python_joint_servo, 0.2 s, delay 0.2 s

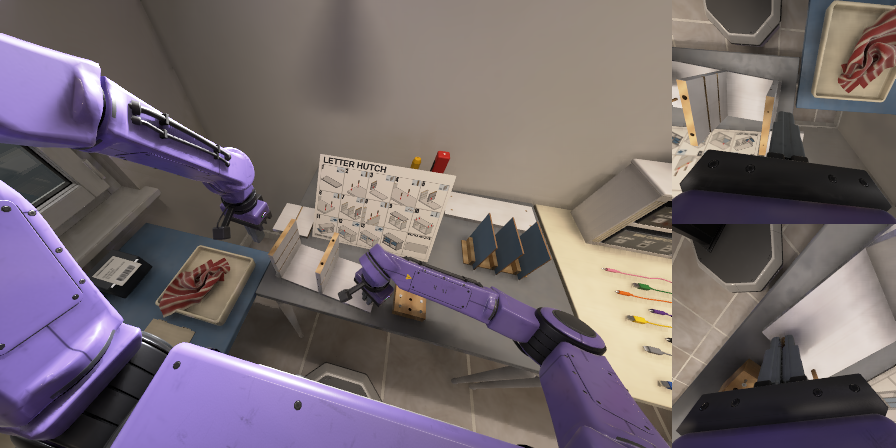R joints 56 26 97 110 21 113 -99, 374 -18 44, 0 0 -100, 59 81 0, 6. L joints 165 6 -7 127 5 -43 0, 398 296 219, 0 0 -100, 12 99 0, 0. Torso joints 789. Base. Head 14 52. Camera 122 18 698, 60 15 -79, 24 -97 0
right.servo_j([0.976, 0.450, 1.696, 1.917, 0.375, 1.967, -1.731])
right.gripper.move(0.006)
left.servo_j([2.882, 0.105, -0.126, 2.222, 0.088, -0.755, 0.008])
left.gripper.move(0.000)
torso.move(0.789)
base.move(0.000, 0.000, 0.000)
head.move(0.246, 0.908)

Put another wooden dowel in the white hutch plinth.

right.servo_j([0.965, 0.451, 1.690, 1.912, 0.369, 1.954, -1.727])
right.gripper.move(0.000)
left.servo_j([2.882, 0.105, -0.126, 2.221, 0.089, -0.756, 0.008])
